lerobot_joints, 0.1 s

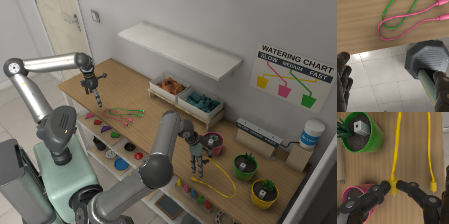R joints 144 24 -130 102 -71 16 -35, 609 -224 139, 42 -23 -88, -90 -26 -36, 7, tips 0 -12 144, 23 87 141, 0 12 146, -23 87 141. L joints 17 143 -6 120 -73 51 -153, 327 455 167, 0 0 -100, 0 -100 0, 126, tips 0 76 145, 23 -74 147, 0 -74 147, -23 -74 147. Torso joints 509. Base. Camera 86 -764 1107, 38 63 -68, 85 -53 -3
{"right_j1.pos": 144.2, "right_j2.pos": 24.2, "right_j3.pos": -130.1, "right_j4.pos": 102.5, "right_j5.pos": -71.0, "right_j6.pos": 15.7, "right_j7.pos": -34.5, "right_grip.pos": 5, "right_thumb_x.pos": 0.0, "right_thumb_y.pos": -12.4, "right_thumb_z.pos": 144.4, "right_index_x.pos": 23.0, "right_index_y.pos": 86.8, "right_index_z.pos": 141.4, "right_middle_x.pos": 0.0, "right_middle_y.pos": 11.9, "right_middle_z.pos": 146.3, "right_ring_x.pos": -23.0, "right_ring_y.pos": 86.8, "right_ring_z.pos": 141.4, "left_j1.pos": 16.8, "left_j2.pos": 143.4, "left_j3.pos": -5.9, "left_j4.pos": 120.0, "left_j5.pos": -72.7, "left_j6.pos": 51.3, "left_j7.pos": -153.1, "left_grip.pos": 100, "left_thumb_x.pos": 0.0, "left_thumb_y.pos": 75.7, "left_thumb_z.pos": 144.9, "left_index_x.pos": 23.0, "left_index_y.pos": -74.1, "left_index_z.pos": 146.5, "left_middle_x.pos": 0.0, "left_middle_y.pos": -74.1, "left_middle_z.pos": 146.5, "left_ring_x.pos": -23.0, "left_ring_y.pos": -74.1, "left_ring_z.pos": 146.5, "t1.pos": 508.6, "forward.pos": 0.0, "left.pos": 0.0, "turn_left.pos": 0.0}

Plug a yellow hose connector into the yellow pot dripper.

{"right_j1.pos": 146.1, "right_j2.pos": 24.6, "right_j3.pos": -132.1, "right_j4.pos": 105.9, "right_j5.pos": -71.1, "right_j6.pos": 9.3, "right_j7.pos": -37.7, "right_grip.pos": 0, "right_thumb_x.pos": 0.0, "right_thumb_y.pos": 13.9, "right_thumb_z.pos": 129.7, "right_index_x.pos": 23.0, "right_index_y.pos": 86.7, "right_index_z.pos": 141.5, "right_middle_x.pos": 0.0, "right_middle_y.pos": -26.9, "right_middle_z.pos": 120.4, "right_ring_x.pos": -23.0, "right_ring_y.pos": 86.7, "right_ring_z.pos": 141.5, "left_j1.pos": 16.9, "left_j2.pos": 143.4, "left_j3.pos": -5.9, "left_j4.pos": 120.0, "left_j5.pos": -72.7, "left_j6.pos": 51.3, "left_j7.pos": -153.1, "left_grip.pos": 100, "left_thumb_x.pos": 0.0, "left_thumb_y.pos": 75.7, "left_thumb_z.pos": 144.9, "left_index_x.pos": 23.0, "left_index_y.pos": -74.1, "left_index_z.pos": 146.5, "left_middle_x.pos": 0.0, "left_middle_y.pos": -74.1, "left_middle_z.pos": 146.5, "left_ring_x.pos": -23.0, "left_ring_y.pos": -74.1, "left_ring_z.pos": 146.5, "t1.pos": 508.6, "forward.pos": 0.0, "left.pos": -0.1, "turn_left.pos": 0.0}
